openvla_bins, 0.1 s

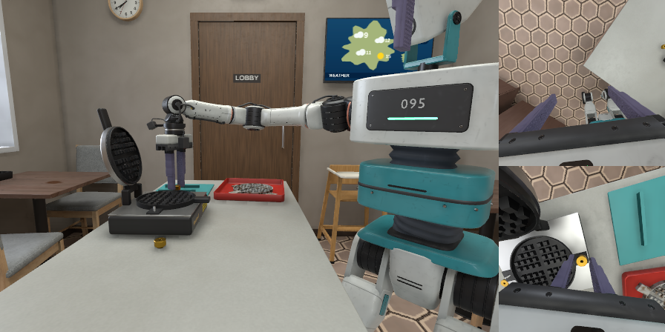R -243 62 917, -1 99 15, 40 -13 91, 38. L 223 -138 264, -1 99 15, -67 -12 73, 128. Base. Camera 290, 1 -99 -15

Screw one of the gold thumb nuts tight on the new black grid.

128 128 128 128 90 122 77 128 128 128 128 128 128 255 128 128 128
